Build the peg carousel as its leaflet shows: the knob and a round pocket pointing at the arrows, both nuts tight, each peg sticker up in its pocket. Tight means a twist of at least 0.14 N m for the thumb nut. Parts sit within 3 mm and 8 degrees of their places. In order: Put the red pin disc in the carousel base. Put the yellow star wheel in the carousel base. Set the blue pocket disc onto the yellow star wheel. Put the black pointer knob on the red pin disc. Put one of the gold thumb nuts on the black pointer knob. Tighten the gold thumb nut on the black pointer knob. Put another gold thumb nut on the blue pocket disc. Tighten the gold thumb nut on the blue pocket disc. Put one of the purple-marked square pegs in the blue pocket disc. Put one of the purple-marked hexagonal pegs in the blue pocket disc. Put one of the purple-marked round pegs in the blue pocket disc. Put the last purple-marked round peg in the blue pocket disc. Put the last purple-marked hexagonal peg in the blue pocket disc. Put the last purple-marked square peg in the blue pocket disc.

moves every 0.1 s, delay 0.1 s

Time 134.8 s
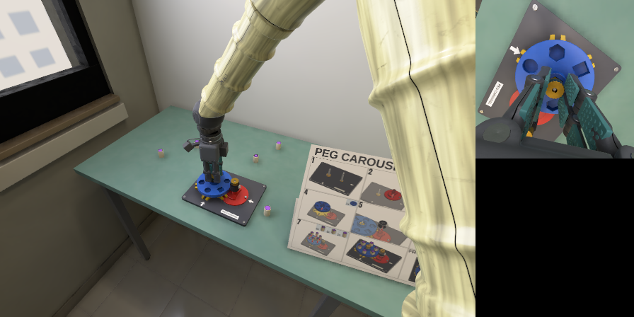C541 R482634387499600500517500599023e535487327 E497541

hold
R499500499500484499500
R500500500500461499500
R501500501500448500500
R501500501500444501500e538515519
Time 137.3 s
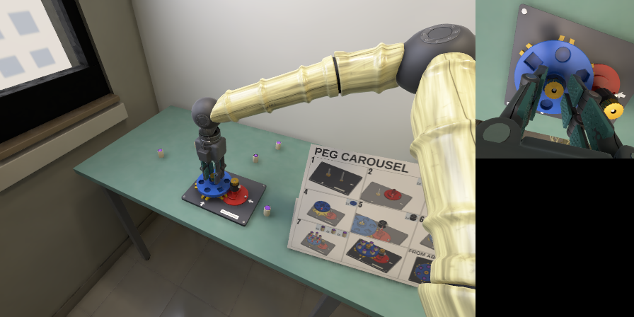C541 R482634387500600501593500463031e590533354 E497541

hold
R500500500500499500492
hold
hold
R500500500500522500504
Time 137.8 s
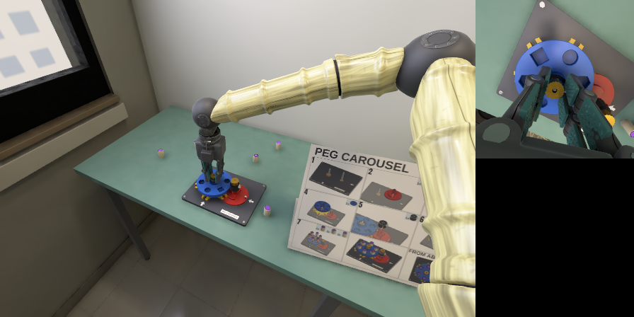C541 R482634387500600500598500478022e591535355 E497541

R500500500500544499500e492483496
R500500500500552499500
R500500500500552499500
R500500500500552499500
R500500500500553499500
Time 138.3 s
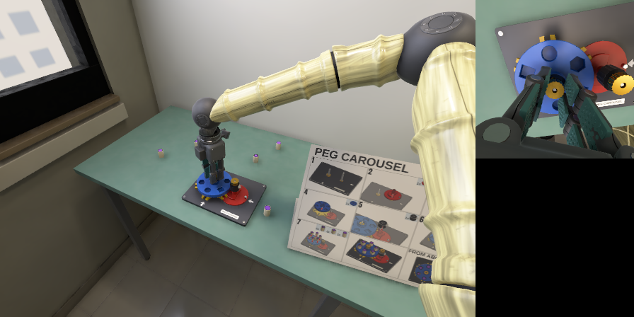C541 R482634387500600500551500414023e587529353 E497541

R500500500500552499500
R500500500500552499500
R500500500500552499500e484478492
R500500500500551499500
R500500500500551499500
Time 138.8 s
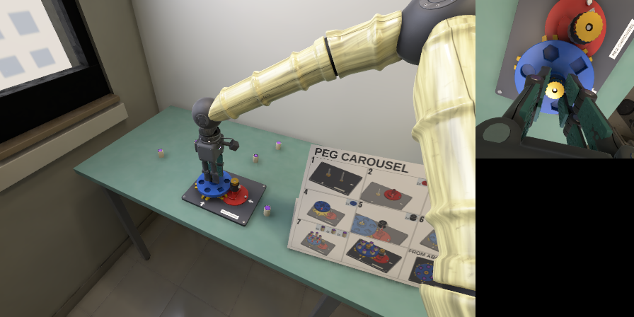C541 R482634387500600499457499410022e581519350 E497541

R500500501500552499500
R500500501501552499500
R500500501501552499500e476475488
R500499501500552499500
R500499501500552499500
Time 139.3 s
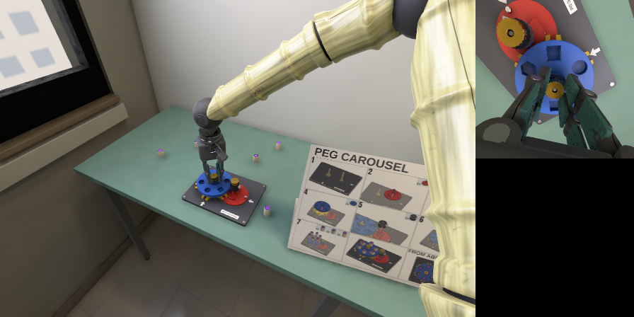C541 R482634387499600499401499485022e571507345 E497541

R500499501501552498500e468475484
R500499501501551498500
R500499501500544499500
R500499501500537499500e474484486
R500499500501532499490e478488489
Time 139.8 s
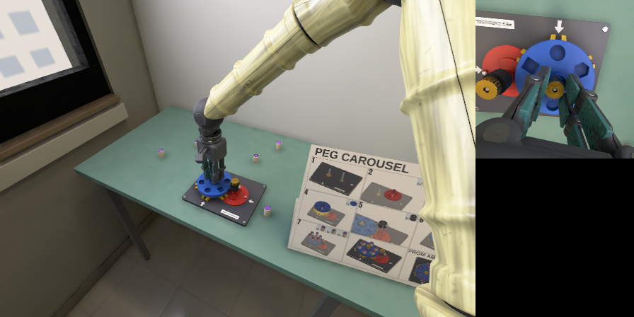C541 R482634387499600499431500572023e555495337 E497541

R500499500501527499500e492495496
R500499501500516499500
hold
hold
hold
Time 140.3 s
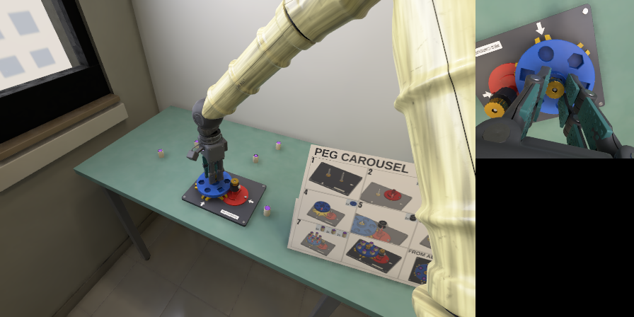C541 R482634387500600500451500587023e553494336 E497541

R500499500500501500504
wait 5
R500498500
hold
hold
R500498500500500500515
hold
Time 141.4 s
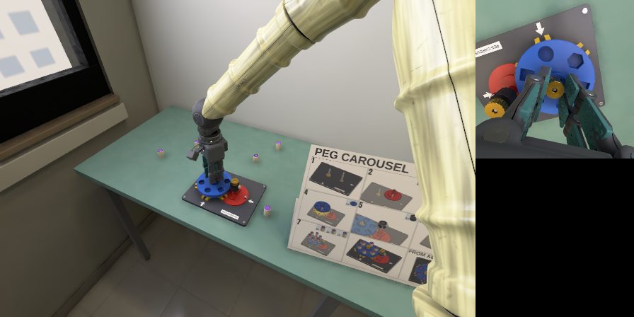C541 R482634387500600500451500587023e553494336 E497541

hold
hold
R500494500
R500483500
R495478503500501499508
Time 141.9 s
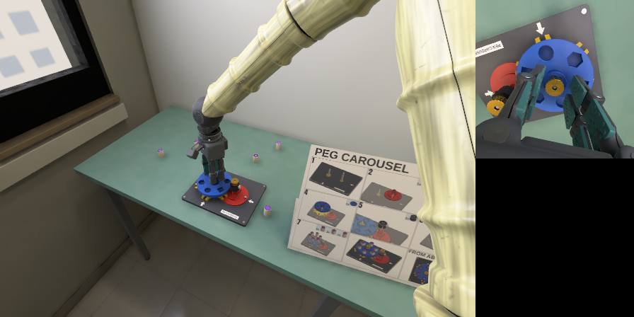C541 R482630387500600500451500587038e554492334 E497541

R487482508
R475490517500502500500e488509507
R464495526500504500500e488523518
R456497532500505500500e478529522
R451499535500506500500
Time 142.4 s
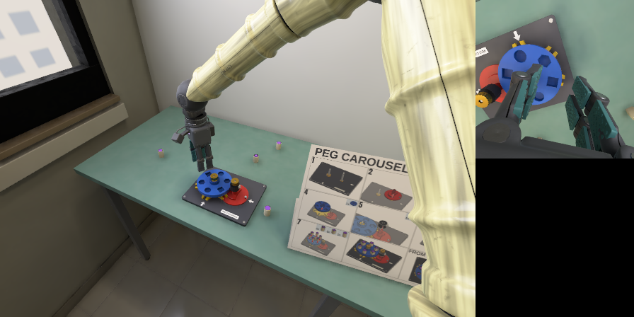C541 R467624398500600499456501590046e547499340 E497541

R447500536501506500500e461532518
R446501536501506500500e465541521
R448503537501506501500e465545520
R448505538501507501500e464553520
R448508536501506500500e464560519
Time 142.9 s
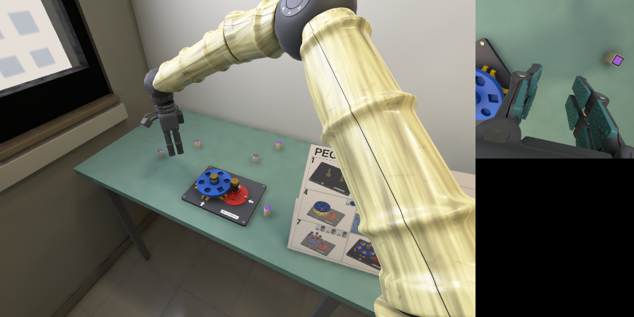C541 R442625416500600499466501594046e531516348 E497541

R451512534501506500500e457560512
R458515530502505501500e457554506
R465516523502503501500e464550502
R478517515502502500500e474539500
R490521507e485524500
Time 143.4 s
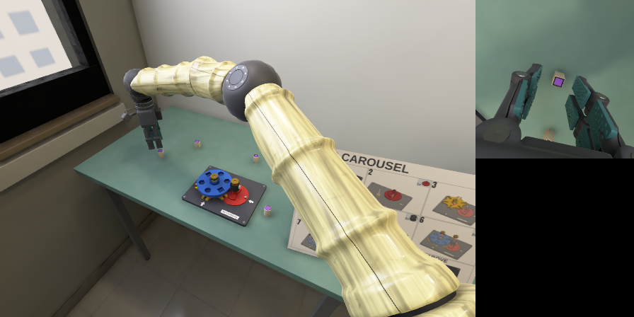C541 R419632432501600499475501597046e507551354 E497541

R497517502
R500508501501500501500
hold
hold
hold
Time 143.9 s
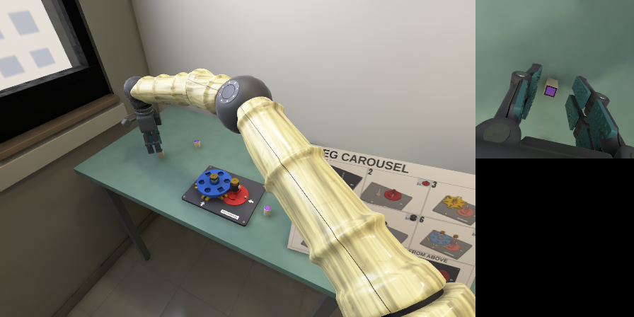C541 R418637433500600500475500597046e506554354 E497541

R500506499500501500489
R501513499500502500500
R500516499500502500500
R500513500
R500509499
R500506500
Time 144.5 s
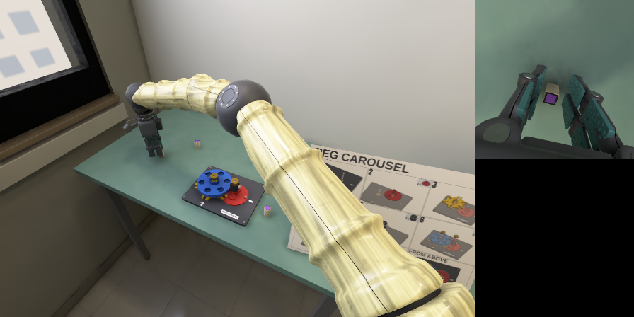C541 R418643433500600500477500597035e506557355 E497541

hold
hold
R500499499500500500475
hold
hold
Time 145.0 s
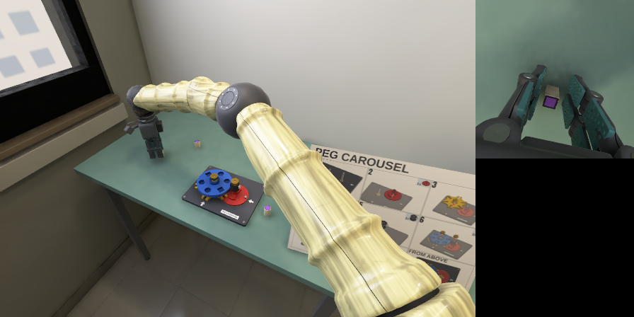C541 R418644433500600500477500597031e506558355 E497541

hold
hold
hold
R500488500
R501476500
R504471497
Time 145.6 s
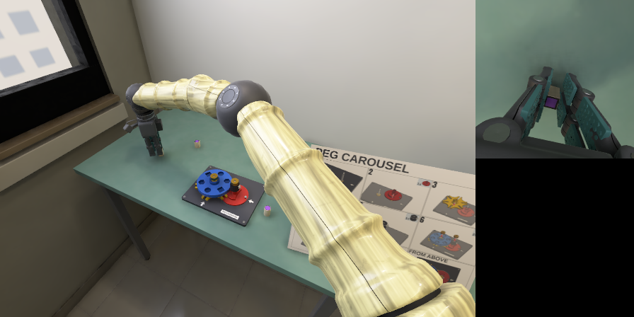C541 R418641433500600500477500597018e506557355 E497541

R507474493500499500500
R516476486500497500500
R526477478499496500500
R536476470499495500500
R542477465499494500500
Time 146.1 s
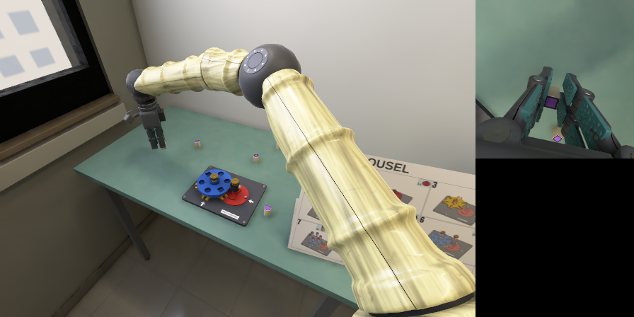C541 R429627423500600501472499596018e523535355 E497541

R545482462499493500500
R547487461498493500500
R547493460498493499500e549466490
R548496460499492499500
R548498459499492499500
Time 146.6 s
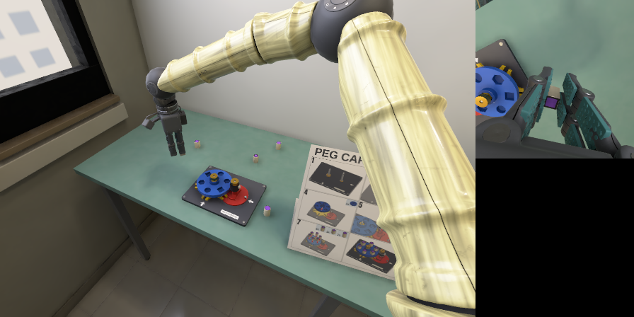C541 R454621402500600501459499591018e552514350 E497541

R547499460498493500500
R547500460498493500500
R545499462499493499500
R540500466499495499500
R533504472499496499500
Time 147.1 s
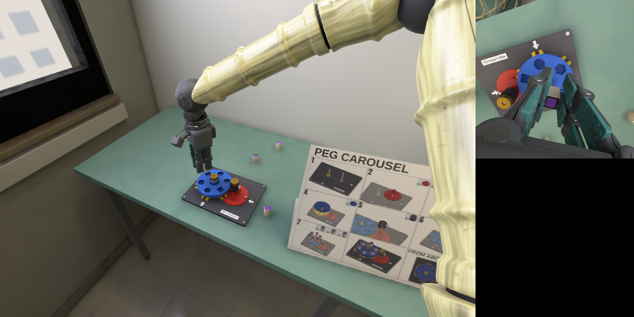C541 R478620382500600501449499586018e576504342 E497541

R522511481499497499500
R512517490499498499500
R505522496
R501523499
R500514500
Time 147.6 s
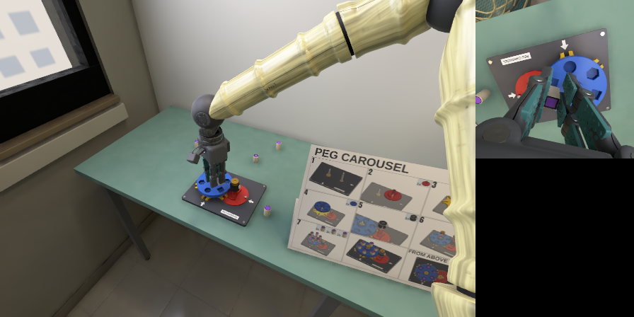C541 R485628376501600499446501584018e580505342 E497541

R500505500
hold
hold
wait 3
R499500500
hold
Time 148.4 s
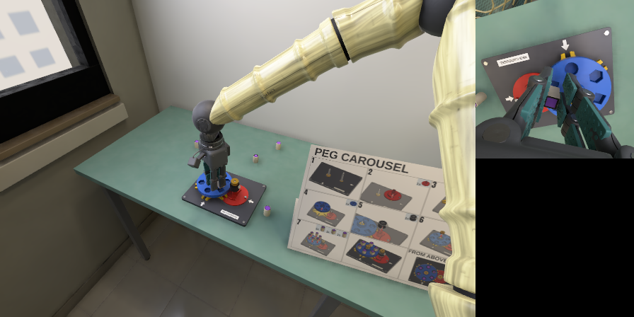C541 R485631376500600499446501584018e579506343 E497541

hold
hold
R500501499
R500502499
R500502499
R500502499
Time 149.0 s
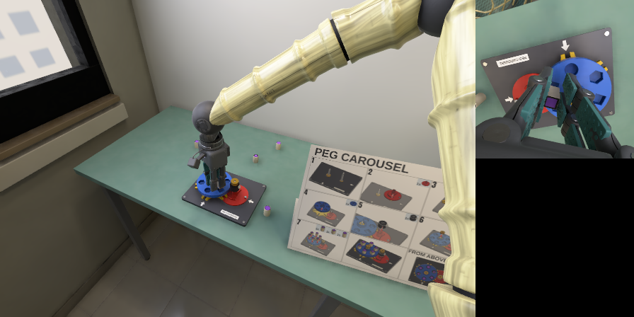C541 R484631376500600499446501584018e578506343 E497541

R500503499501500500500
R500504500
R500505500
R500505500
R500505500
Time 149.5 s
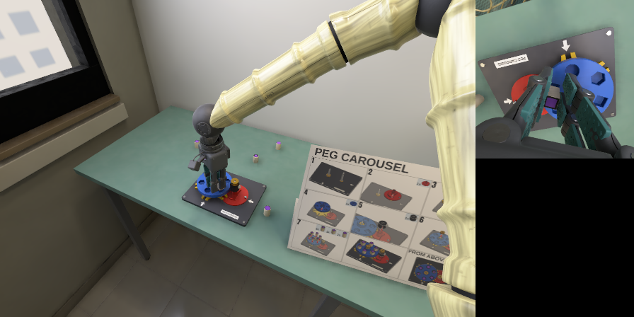C541 R485633376500600500446500584018e578507344 E497541

R500505499
R499505499
R499505500
R500505500
R500504500
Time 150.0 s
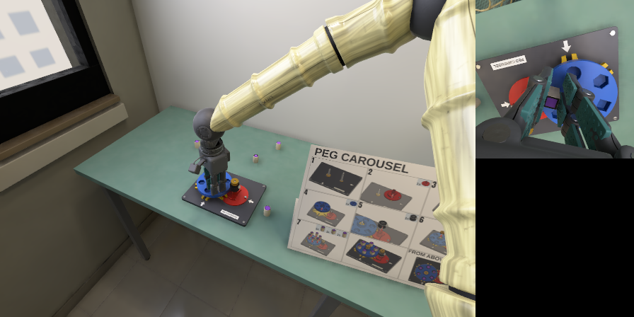C541 R484636376500600500446500584018e577508345 E497541

R500503499
hold
hold
hold
hold
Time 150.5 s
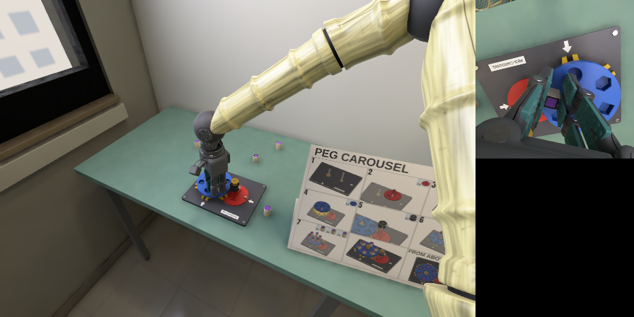C541 R484637376500600500446500584018e576508345 E497541

R500501500500500500510
R500501500500500500509
hold
hold
R500493500
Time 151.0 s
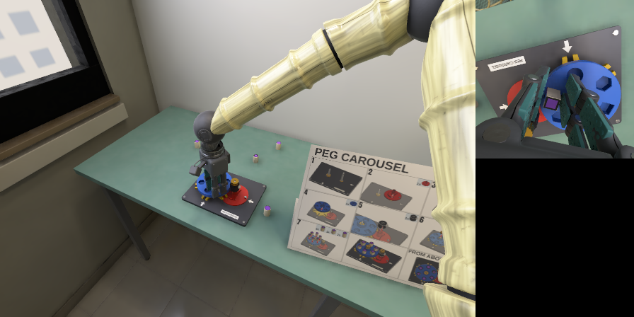C541 R485638376500600500446500584027e576509345 E497541

R500481500
R500474501500498501519
R501474502500494501500
R507480509500490500500
R515487518500485500500
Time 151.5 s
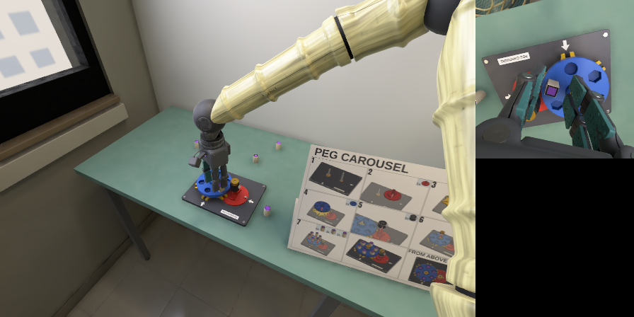C541 R485628376499600501443499582045e580505342 E497541

R523494528499478500500
R530498536499470500500
R532500540500464500500
R532500540501462500500
R533502540501461500500
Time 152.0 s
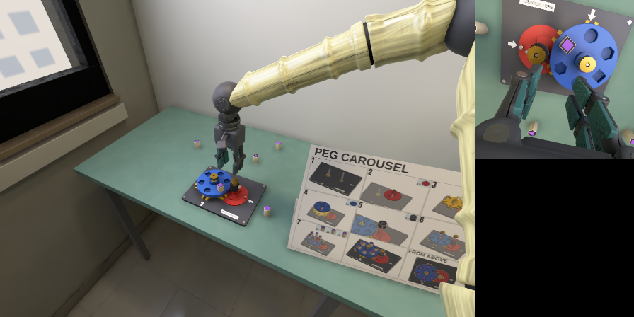C541 R500624394499600500408500540046e599518344 E497541

R533504540500461500500
R533508540500462500500
R531512538500465500500
R526514533501471500500
R520516525501479500500
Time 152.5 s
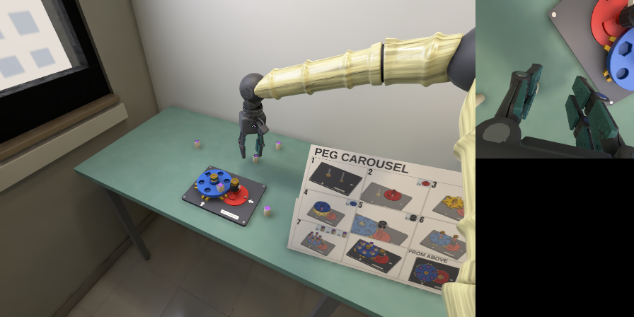C541 R518628415500600499404499473046e609533347 E497541

R513517516501486500500
R505519507501492500500
R500515501
R499507499
hold
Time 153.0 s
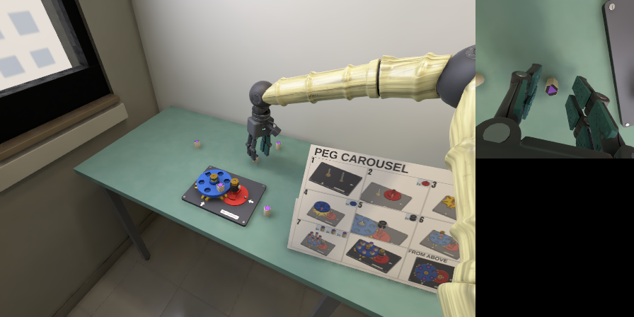C541 R522637421499600500411499455046e610538349 E497541

hold
R500500500
R500504500500500500490
R500510500
R500514500500499500500
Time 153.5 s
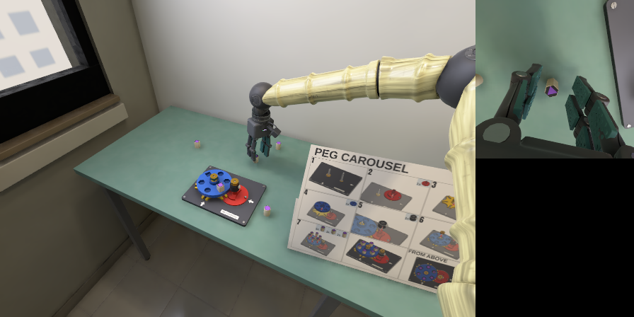C541 R522638421499600500411500455044e610539349 E497541

R500514500
R500511499
R500507499
R499503500
R499501500
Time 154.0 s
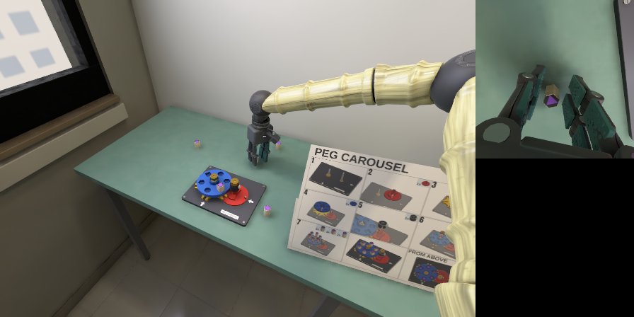C541 R523644421499600500411499455036e609542350 E497541

hold
R500500500500500500476
R500499500
hold
hold
